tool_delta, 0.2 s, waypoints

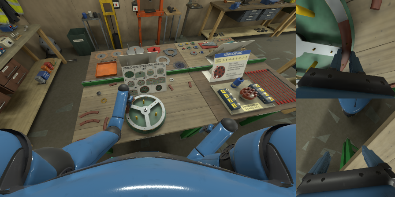R 434 748 176, 0 100 0, -84 0 54, 94. L -176 781 455, 0 100 1, -94 0 33, 26. Base. Camera 848, 0 83 55, 100 0 0

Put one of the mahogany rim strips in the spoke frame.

R500500500500500498500 L501499500500501500512 B500500500
